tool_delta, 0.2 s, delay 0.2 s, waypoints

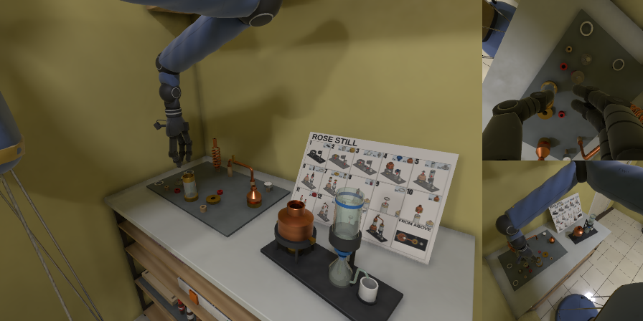R -259 371 935, 1 100 2, 18 -2 98, 31, tips 0 -27 177, 15 26 178, -15 27 178. Base. Camera 535, -2 38 92, 100 5 0

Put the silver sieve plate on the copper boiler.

R550550525499500500497t500500499i500499500m500498501 B501499500
